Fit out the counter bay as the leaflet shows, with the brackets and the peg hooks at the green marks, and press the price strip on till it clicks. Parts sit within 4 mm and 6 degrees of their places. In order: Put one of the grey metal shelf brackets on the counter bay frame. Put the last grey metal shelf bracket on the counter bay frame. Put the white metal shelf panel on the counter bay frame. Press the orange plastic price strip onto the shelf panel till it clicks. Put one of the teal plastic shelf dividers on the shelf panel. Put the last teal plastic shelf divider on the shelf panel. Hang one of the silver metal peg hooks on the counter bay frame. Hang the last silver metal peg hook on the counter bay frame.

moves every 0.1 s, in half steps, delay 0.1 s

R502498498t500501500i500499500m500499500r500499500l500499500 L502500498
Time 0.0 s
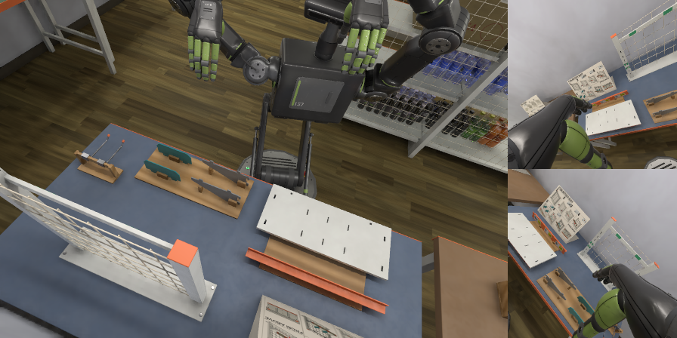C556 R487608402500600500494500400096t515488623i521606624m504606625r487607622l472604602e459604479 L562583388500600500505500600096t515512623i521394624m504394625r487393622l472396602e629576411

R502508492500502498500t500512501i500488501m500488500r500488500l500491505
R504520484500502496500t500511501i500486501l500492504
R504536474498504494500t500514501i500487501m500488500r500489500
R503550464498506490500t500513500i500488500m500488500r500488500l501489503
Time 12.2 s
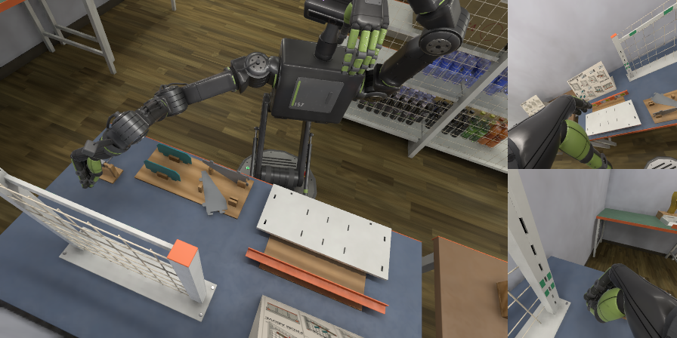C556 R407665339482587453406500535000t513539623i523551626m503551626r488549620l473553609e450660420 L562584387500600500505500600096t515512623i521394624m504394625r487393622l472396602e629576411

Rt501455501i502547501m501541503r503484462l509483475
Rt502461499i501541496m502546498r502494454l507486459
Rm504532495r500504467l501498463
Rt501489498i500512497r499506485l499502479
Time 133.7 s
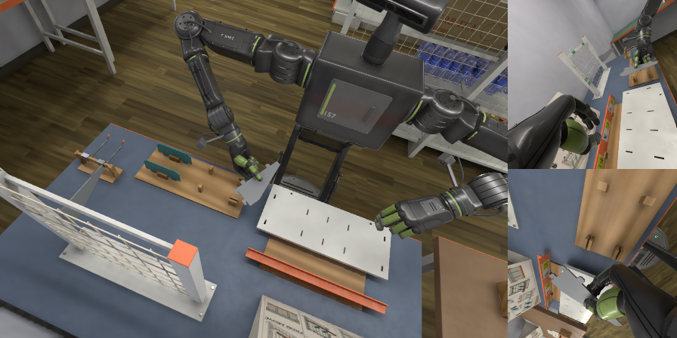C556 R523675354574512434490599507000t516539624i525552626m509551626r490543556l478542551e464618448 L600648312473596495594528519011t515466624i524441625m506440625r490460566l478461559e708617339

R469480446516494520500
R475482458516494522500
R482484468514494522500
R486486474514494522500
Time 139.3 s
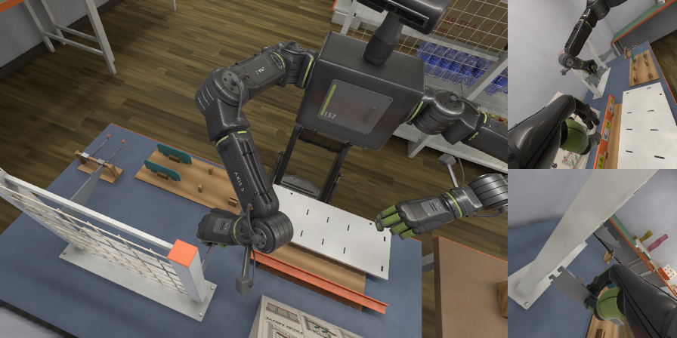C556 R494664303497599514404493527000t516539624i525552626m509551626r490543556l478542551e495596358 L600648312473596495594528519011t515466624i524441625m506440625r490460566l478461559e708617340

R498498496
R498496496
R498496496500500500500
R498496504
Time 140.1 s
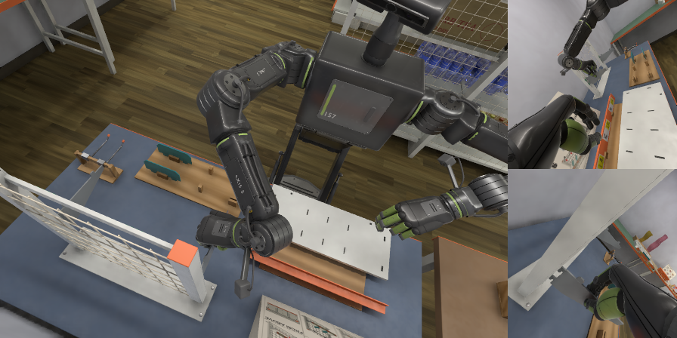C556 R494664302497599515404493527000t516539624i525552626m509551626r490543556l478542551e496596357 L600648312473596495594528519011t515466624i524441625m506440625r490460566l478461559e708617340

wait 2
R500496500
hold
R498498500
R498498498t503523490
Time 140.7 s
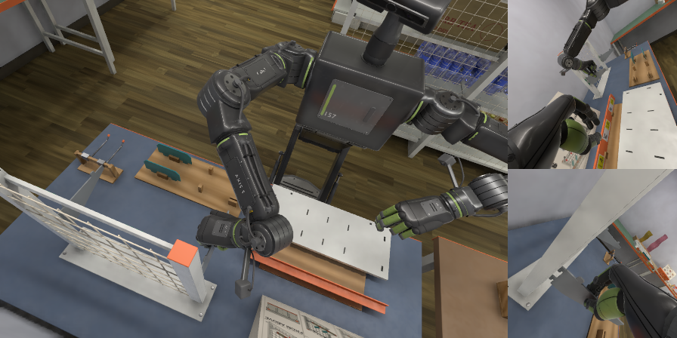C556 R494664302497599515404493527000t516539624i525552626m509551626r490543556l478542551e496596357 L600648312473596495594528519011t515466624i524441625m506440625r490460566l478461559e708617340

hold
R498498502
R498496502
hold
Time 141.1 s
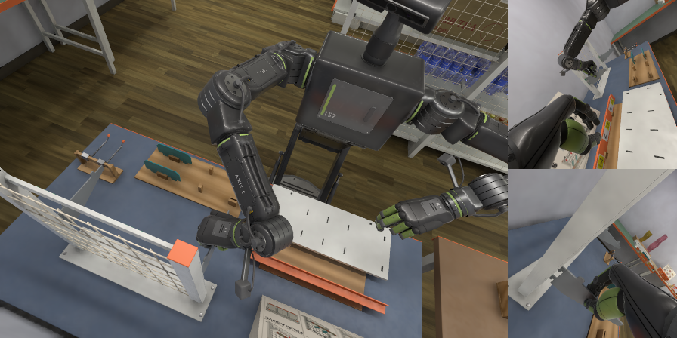C556 R494664302497599515404493527000t516539624i525552626m509551626r490543556l478542551e496597357 L600648312473596495594528519011t515466624i524441625m506440625r490460566l478461559e708617340

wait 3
R500496502
R500496504
hold
hold
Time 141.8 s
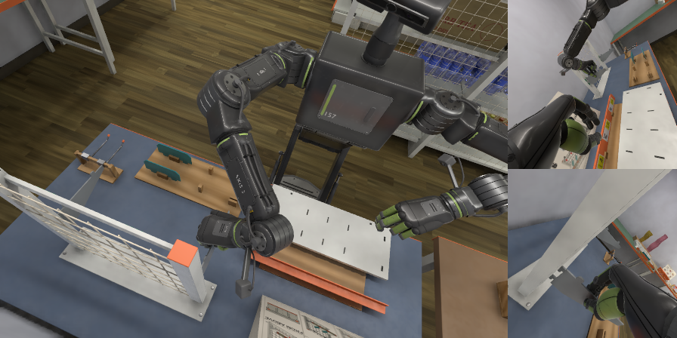C556 R494664302497599514404493527000t516539624i525552626m509551626r490543556l478542551e496596357 L600648312473596495594528519011t515466624i524441625m506440625r490460566l478461559e708617340

hold
hold
hold
R498498504
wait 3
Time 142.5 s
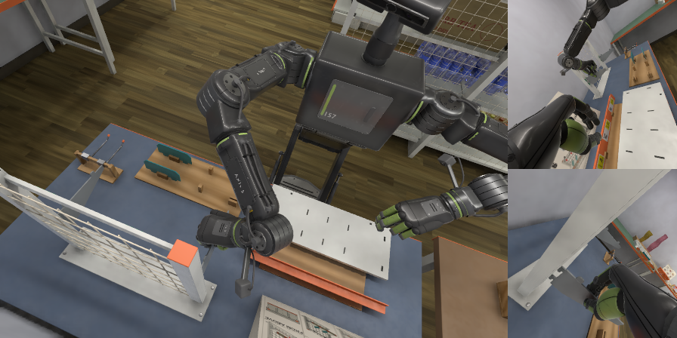C556 R494664302497599515404493527000t516539624i525552626m509551626r490543556l478542551e495596358 L600648312473596495594528519011t515466624i524441625m506440625r490460566l478461559e708617340

hold
R500496502
hold
R500496500
R498498498
R498500498
R496498498
R496496498
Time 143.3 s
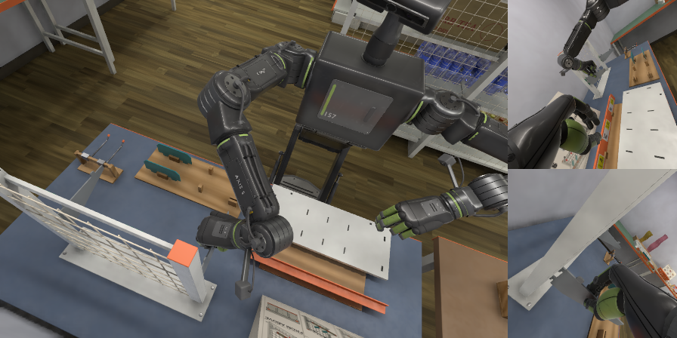C556 R494664301497599515404493527000t516539624i525552626m509551626r490543556l478542551e496597357 L600648312473596495594528519011t515466624i524441625m506440625r490460566l478461559e708617340

R496496498
R498496498
R498496498
R498496498
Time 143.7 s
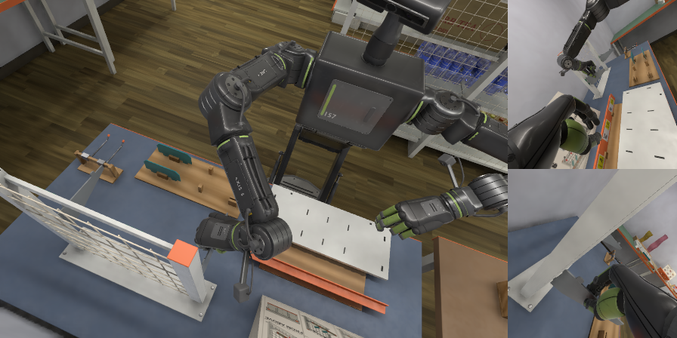C556 R493664300497599515404493527000t516539624i525552626m509551626r490543556l478542551e497597357 L600648312473596495594528519011t515466624i524441625m506440625r490460566l478461559e708617340

R498496498
R496498498
hold
R496496500
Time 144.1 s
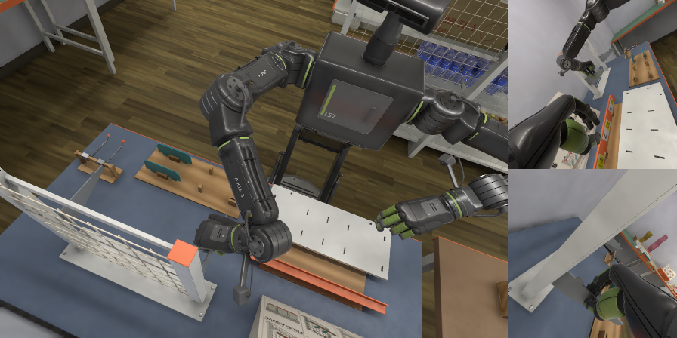C556 R493664299497599515404493527000t516539624i525552626m509551626r490543556l478542551e497597356 L600648312473596495594528519011t515466624i524441625m506440625r490460566l478461559e708617340

hold
R498498502
R500498502
hold
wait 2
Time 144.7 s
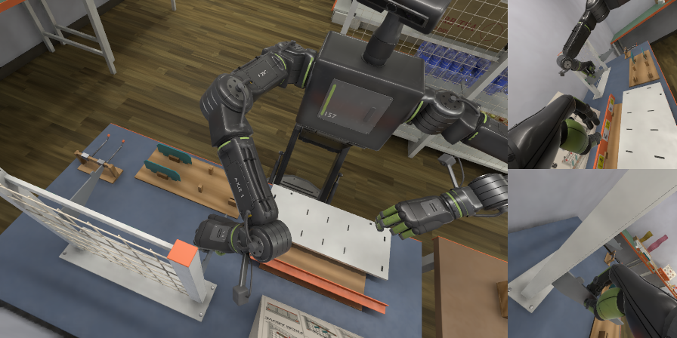C556 R493664299497599515404493527000t516539624i525552626m509551626r490543556l478542551e497598356 L600648312473596495594528519011t515466624i524441625m506440625r490460566l478461559e708617340

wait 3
R498498502
R498502502
R498504502
R498506502
R498506502
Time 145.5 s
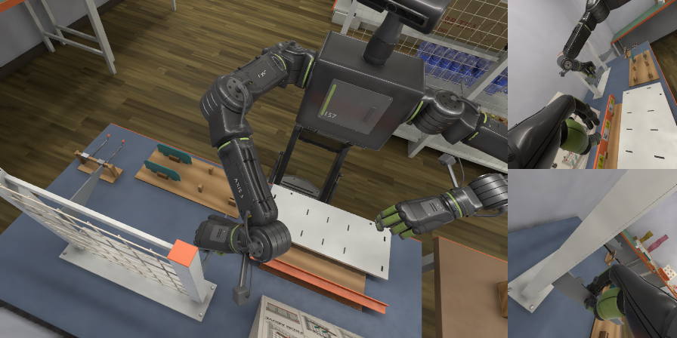C556 R493665299497599515404493527000t516539624i525552626m509551626r490543556l478542551e497598356 L600648312473596495594528519011t515466624i524441625m506440625r490460566l478461559e708617340

R498504502
R498504502
R498504502
R500502502
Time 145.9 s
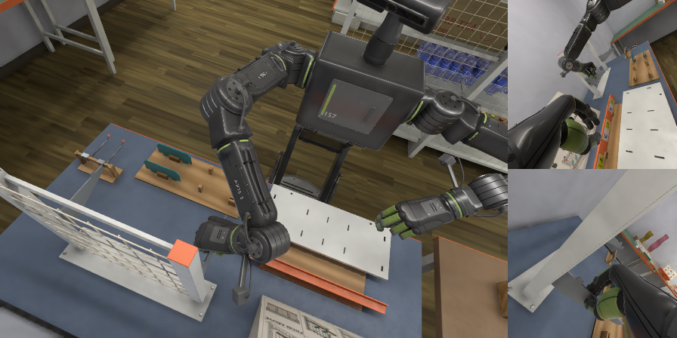C556 R493667299497599515404493527000t516539624i525552626m509551626r490543556l478542551e497599356 L600648312473596495594528519011t515466624i524441625m506440625r490460566l478461559e708617340

R500500502
hold
R498500502
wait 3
R500498502
R500498504
hold
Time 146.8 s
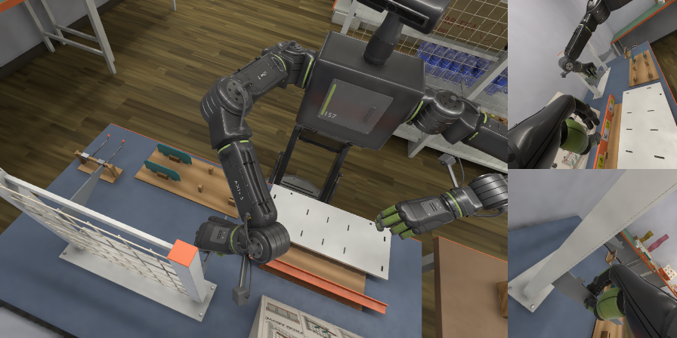C556 R493667299497599514404493527000t516539624i525552626m509551626r490543556l478542551e497599356 L600648312473596495594528519011t515466624i524441625m506440625r490460566l478461559e708617340

R500500504
hold
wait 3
R500498506
R502498508
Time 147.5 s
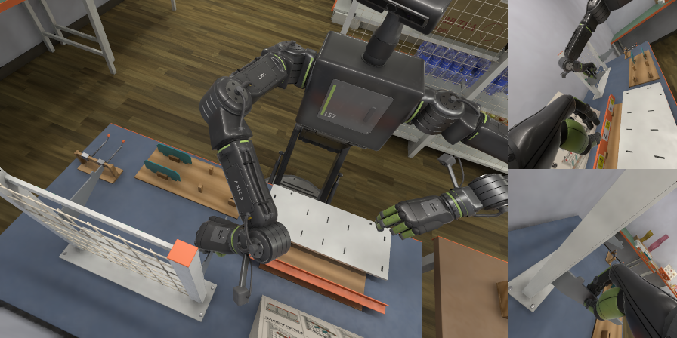C556 R493667299497599514404493527000t517539624i525552626m509551626r490543556l478542551e497599356 L600648312473596495594528519011t515466624i524441625m506440625r490460566l478461559e708617340

hold
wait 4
R500500506t501512496i498494498m498494497
R500500504t499500500i500499500m500499500
Rt500498500i500502500m500502500
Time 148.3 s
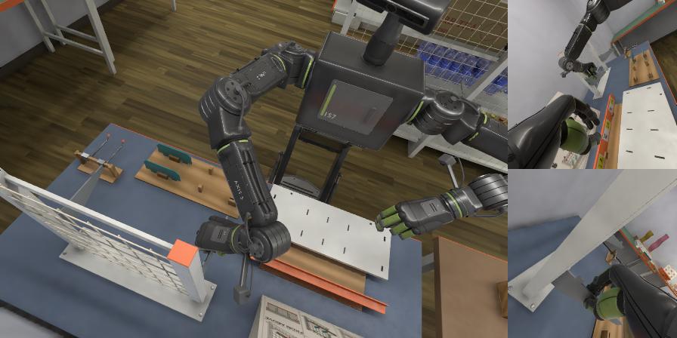C556 R493667300497599514404493527000t517539624i525553626m509551626r490543556l478542551e497599356 L600648312473596495594528519011t515466624i524441625m506440625r490460566l478461559e708616340

Rt500496500i500504500m500504500
Rt499490499i501513500m501513499r500499502l500499501
Rt499483500i500517499m500518499r500500504l501497503
Rt499489500i499513499m499514499r500499504l500498505
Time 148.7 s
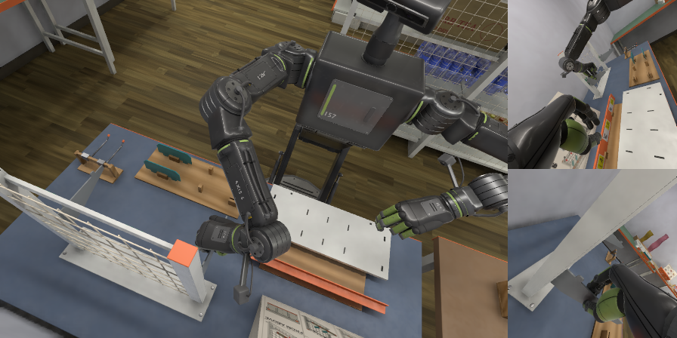C556 R493667300497599515404493527014t517532624i526561626m509560626r490542557l478541551e497599356 L600648312473596495594528519011t515466624i524441625m506440625r490460566l478461559e708617340

Rt499495500i498506499m498507500l500499503
Rm498501500r500497504l500500502
Ri499500500r500498504l500501503
Rm499500500
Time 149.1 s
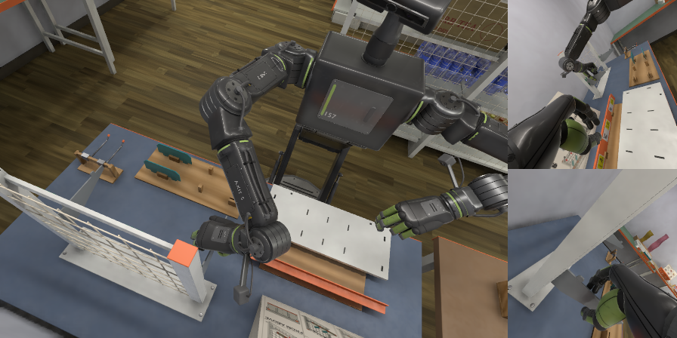C556 R493667300497599515404493527032t515523624i524570625m507570625r490540562l478539556e497599356 L600648312473596495594528519011t515466624i524441625m506440625r490460566l478461559e708617340

Rr500500502l500500503
R500496502r500500502 Lt500506500i500493500m500494500
R500488504l501500501 L502498502504496500500t500511500i500489500m500489500
R500480506l501500501 L504500502508490500500m500491500
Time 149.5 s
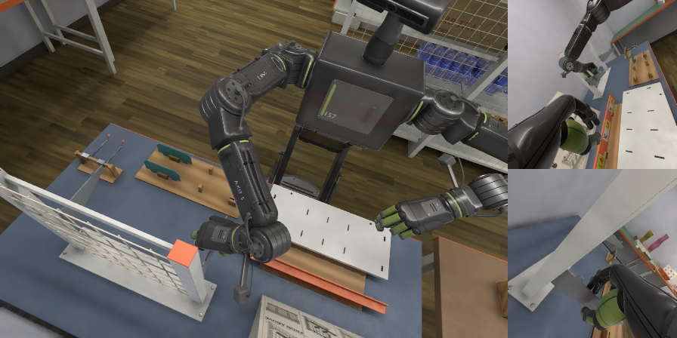C556 R494667300497599515404493527032t515523624i524570625m507570625r490540566l478539559e497599356 L600648312473596495594528520017t515469624i524437625m506437625r490460566l478461559e708617340

R500472508 L508502500510484498500
R502466510 L510504500514480498500
R502460510 L510506500518478498500
R502458512500500498500 L512508500520476498500
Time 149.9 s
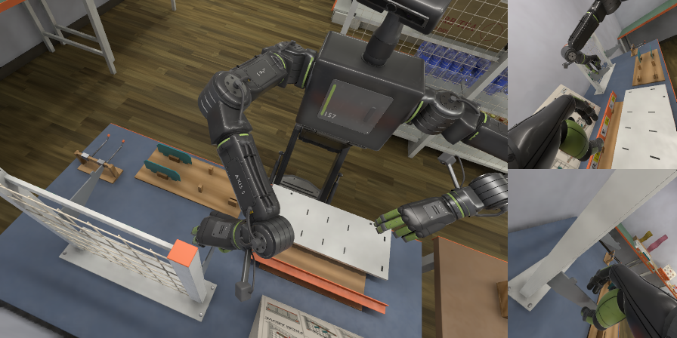C556 R494662301497599514404493527032t515523624i524570625m507570625r490540566l479539560e496596357 L602649311474596500591525532032t515477624i524430625m506430625r490460566l478461559e709616341

R506462522498500494500 L514508500520474498500
R512466532496500492500e480470526 L512506500520472498500
R515478538494502490500e482466528 L510504500518474498500
R517490538494502486500e482468530 L512504498518474498500
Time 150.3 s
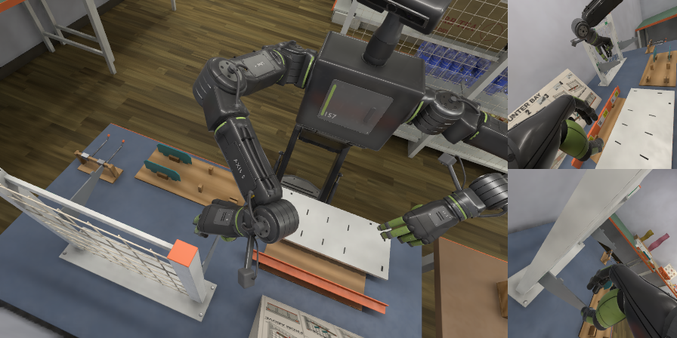C556 R496653306501599512404498527032t515523624i524570625m507570625r490540566l479539560e492588363 L605651311474596511582516555032t515477624i524430625m506430625r490460566l478461559e710616343

R519498540494502486500e478480530 L514506496520474496500
R519498540494502486500 L514508498520474496500
R519498540494502486500 L512508498520474498500
R519498540494504486500 L514508498520474498500
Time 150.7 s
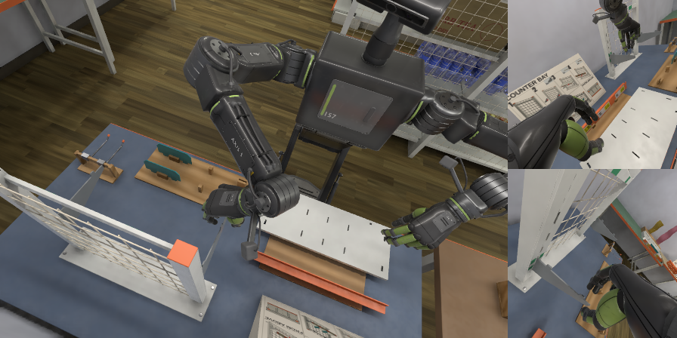C556 R501653314511599507405509528032t515523624i524570625m507570625r490540566l479539560e486585370 L609653311472594520570505571032t515477624i524430625m506430625r490460566l478461559e711616345

R519500540494502486500 L514506498520474498500
R519502540494502484500 L514506500520474498500
R519502540494502484500 L512508500520474498500
R517504538494502486500 L512508498520474496500
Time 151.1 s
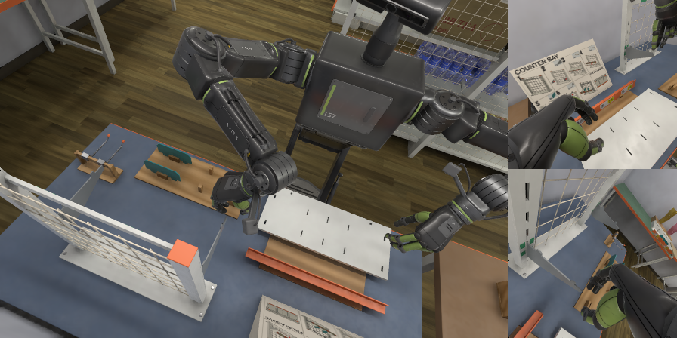C556 R506653322522597502407521529032t515523624i524570625m507570625r490540566l479539560e479586378 L612655310468590529554493584032t515477624i524430625m506430625r490460566l478461559e711616346

R519504538494502486500 L514508498520474496500
R521506536494502486500e480502530 L514508498520474498500
R519508534494502486500 L514508500520472498500
R518510530494502486500 L516508500520474498500
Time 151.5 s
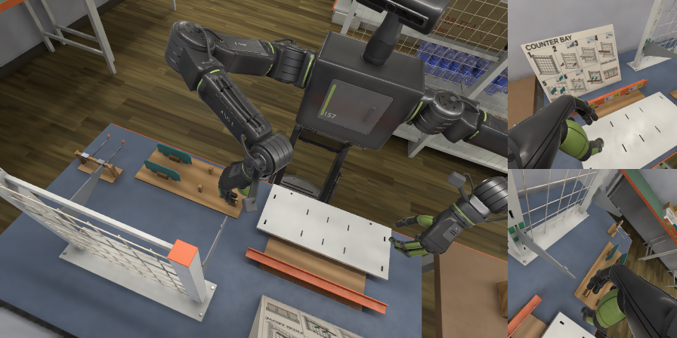C556 R511654328531595498409530530032t515523624i524570625m507570625r490540566l479539560e476587383 L614657310464586535539480590032t515477624i524430625m506430625r490460566l478461559e712616346

R516512522494502486500 L516508500518474498500
R514514518494502486500 L514508500518474498500
R514516516494502486500 L514508500520474496500
R512518514494502486500 L516508500520474496500
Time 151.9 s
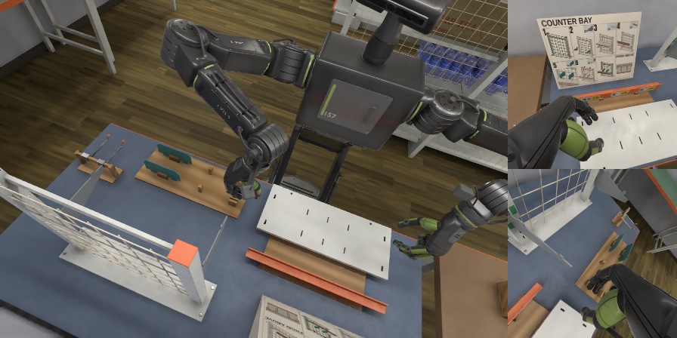C556 R515657333541591493414541529032t515523624i524570625m507570625r490540566l479539560e471589388 L617659309457581539519466592032t515477624i524430625m506430625r490460566l478461559e712616347

R510518514494502486500 L514506500520474498500
R512516516494502486500 L514506500520474498500
R514518516492502486500 L516508500520474498500
R514518514492502486500 L516508500520474498500
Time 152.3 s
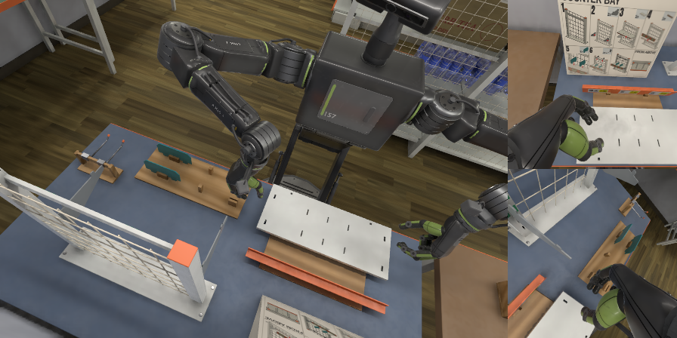C556 R518661336550586488419551529032t515523624i524570625m507570625r490540566l479539560e468593392 L620661309450576542501452587032t515477624i524430625m506430625r490460566l478461559e712616348

R512518514494502486500 L514508500520474498500
R512518512494502486500 L514508498520474498500
R512518512494502486500 L516508500520474498500
R512516514494502486500 L516508500520474498500
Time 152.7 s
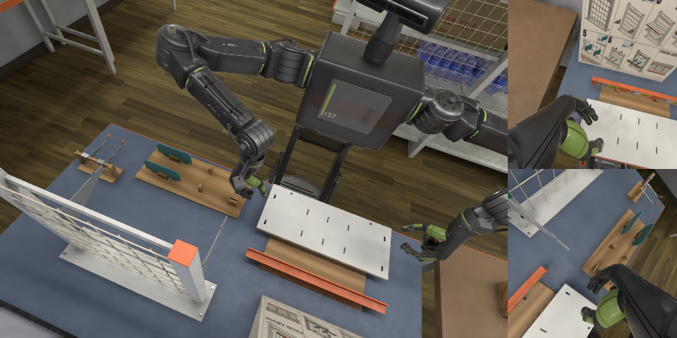C556 R522666338559579482426562527032t515523624i524570625m507570625r490540566l479539560e464599398 L624663308441569543481437576032t515477624i524430625m506430625r490460566l478461559e713616349

R512516514492502486500 L516508500520474496500
R512516516492502486500 L516508500520474498500
R512516516494502486500 L516508500520474498500
R514516516494502486500 L516508502520474498500
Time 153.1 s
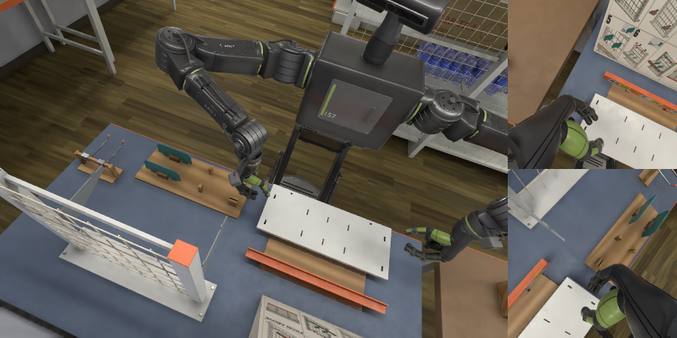C556 R525669341567571478434571525032t515523624i524570625m507570625r490540566l479539560e462603403 L627665308434563540467427560032t515477624i524430625m506430625r490460566l478461559e713615349

R514516516492502486500 L516506502520474498500
R512516516492502486500 L516506502520474498500
R512520516494502488500 L514508502520474498500
R512524514494502488500 L514512502520474498500
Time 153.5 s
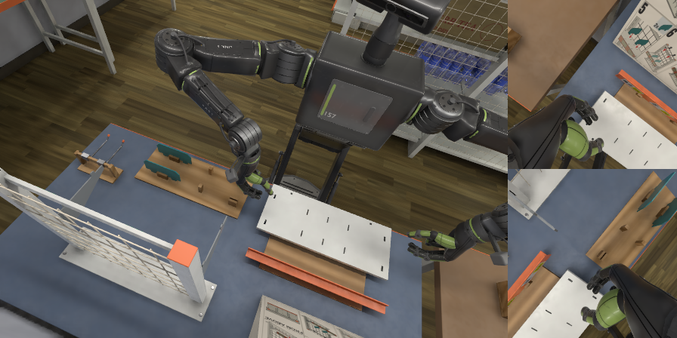C556 R528673344574562473442578522032t515523624i524570625m507570625r490540566l479539560e460608409 L631667308427558535456420540032t515477624i524430625m506430625r490460566l478461559e713615350

R510532512494502488500 L516524502518476498500
R506542510496500490500 L516540502516478498500
R502542506498500494500 L508560502510486498500
R500538502 L502570502
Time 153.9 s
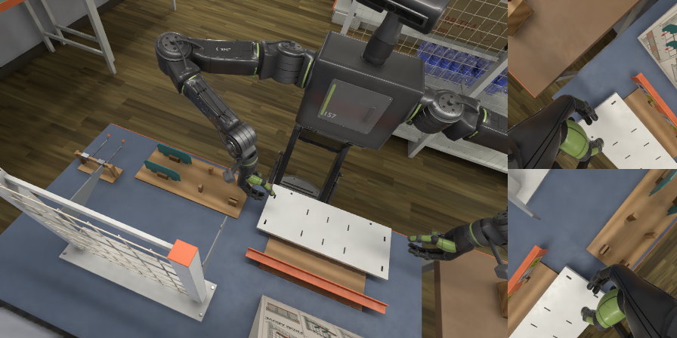C556 R530680346578555471448583520032t515523624i524570625m507570625r490540566l479539560e460612411 L633672308422555530450416522032t515477624i524430625m506430625r490460566l478461559e714615351

R500528500 L500560502
R500518500 L500542502
R500510502 L498520502
hold
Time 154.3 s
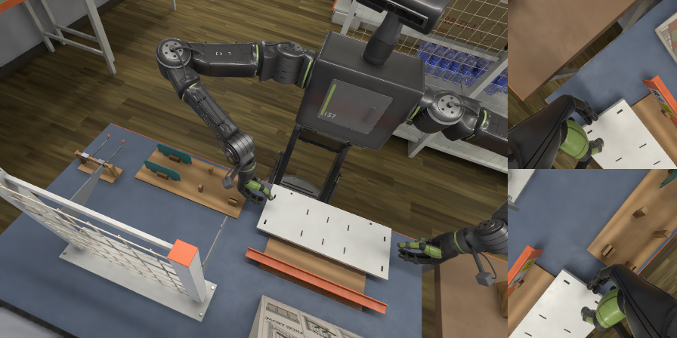C556 R530686345578555471449584520032t515523624i524570625m507570625r490540566l479539560e460615410 L634685308422554530449416520032t515477624i524430625m506430625r490460566l478461559e713617349

L500498502
hold
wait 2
R500498500 L500496502
hold
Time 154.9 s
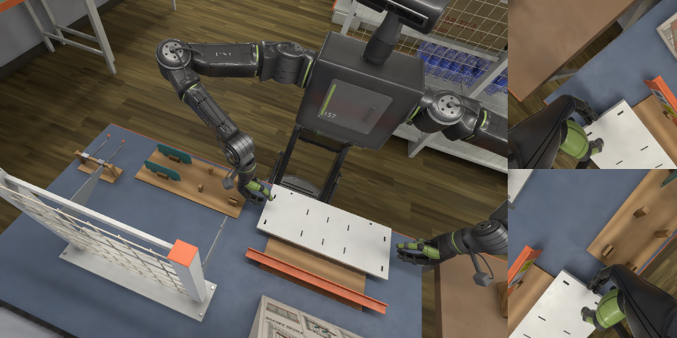C556 R530687346578555470449584520032t515523624i524570625m507570625r490540566l479539560e460615410 L633686308422555529449416520032t515477624i524430625m506430625r490460566l478461559e713617349

R500498500
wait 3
R500502502 L498500502
R502506502 L496504504
R502508504 L496508504502500500500
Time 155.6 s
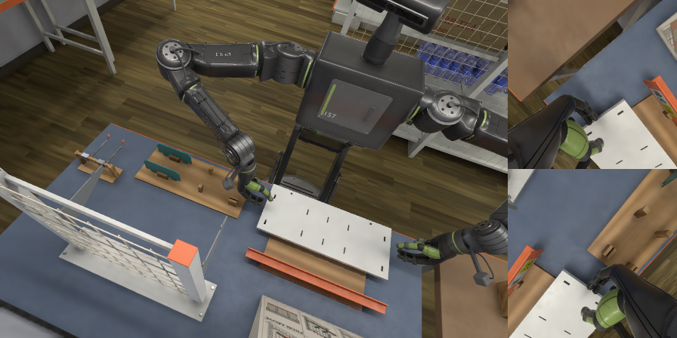C556 R530687345578555470449584519032t515523624i524570625m507570625r490540566l479539560e460615409 L633686308422555529449416520032t515477624i524430625m506430625r490460566l478461559e713618348

R502508506498500500500 L498510502
R502508506 L500510502
R500508506 L498510504
R500508504 L498510504
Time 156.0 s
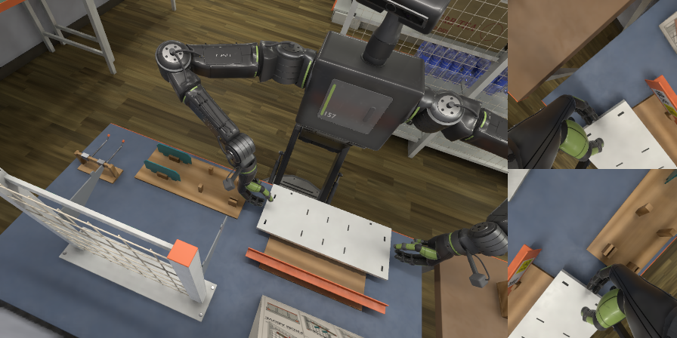C556 R531689346578555470449584519032t515523624i524570625m507570625r490540566l479539560e460616410 L633689308422554530449416519032t515477624i524430625m506430625r490460566l478461559e712618348

R500510504 L498510504
R502510504 L498510502
R502510504 L500510502
R500510504 L500510502
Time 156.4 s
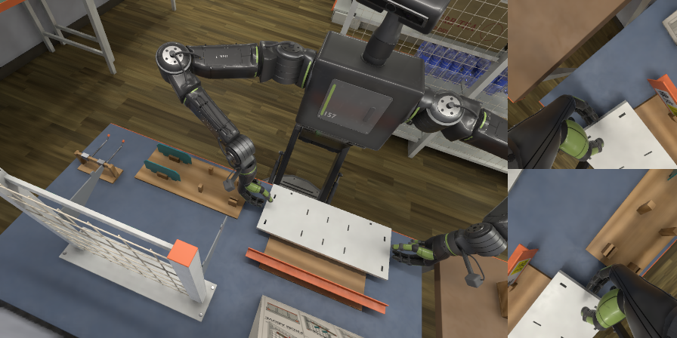C556 R531692347578554470449584519032t515523624i524570625m507570625r490540566l479539560e460617409 L632692308422554530449416519032t515477624i524430625m506430625r490460566l478461559e712619347

R500508504 L500510502
R500508502 L500510502
R500510502 L500510502
R502510502500500498500 L500508502
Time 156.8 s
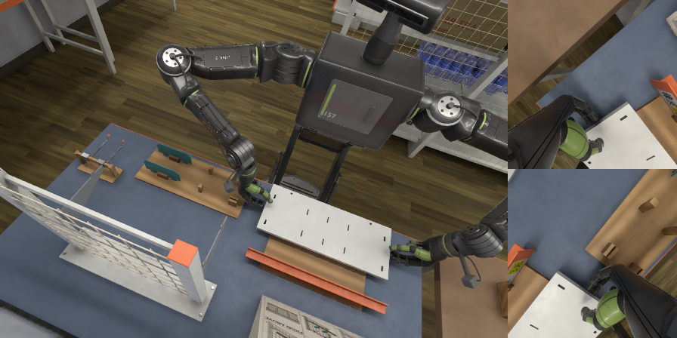C556 R531694347578554470449584519032t515523624i524570625m507570625r490540566l479539560e460618409 L633694308422554530449416519032t515477624i524430625m506430625r490460566l478461559e712620346

R502510502 L498508502
R500510502 L498508504
R500510500498500498500 L498508504500500502500
R504506500496500494500 L496508502502500506500
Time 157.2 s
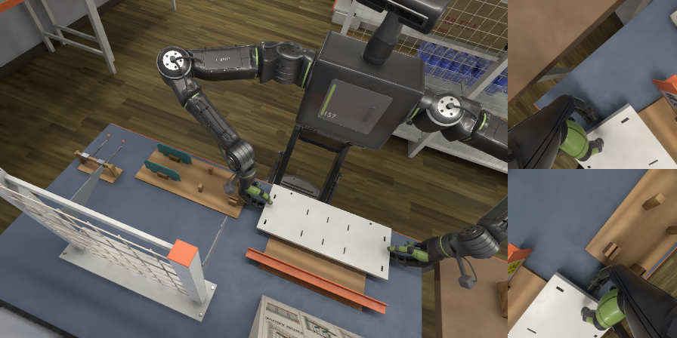C556 R532697347579554470450584519032t515523624i524570625m507570625r490540566l479539560e460620408 L632696309422554530449416519032t515477624i524430625m506430625r490460566l478461559e711620346

R506504498496502490500 L494506504504500510500
R506504498496500488500e500500502 L494506504504500512500
R508504498494500486500 L494504506506500514500
R508502498494500486500 L492504506506500514500
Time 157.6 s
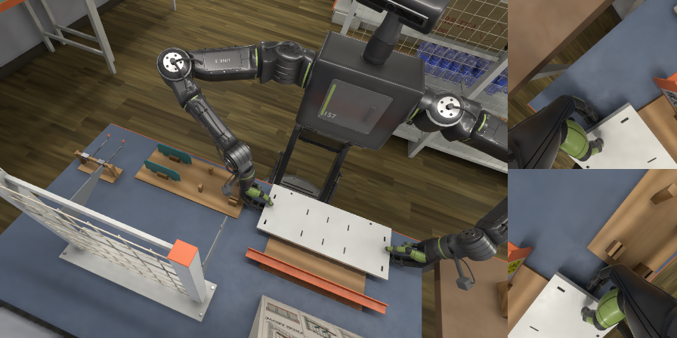C556 R533698346583546468456589516032t515523624i524570625m507570625r490540566l479539560e460620409 L631698309418547532456412517032t515477624i524430625m506430625r490460566l478461559e711621345

R506502500496500490500 L494504504504500512500
R504500500496500492500 L496502504502500508500
R502500502 L498500502502500504500
Lm500499500
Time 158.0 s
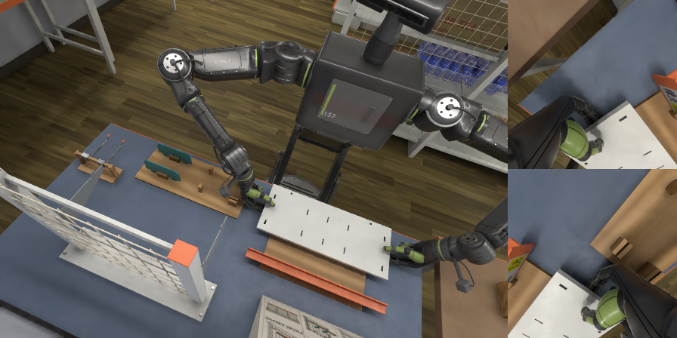C556 R535698346586539467463592514032t515523624i524570625m507570625r490540566l479539560e460622410 L630698310414540533463408514032t515477624i524430625m506431625r490460566l478461559e711621345

L500498502500500500500m500498500
hold
hold
Lm500498501
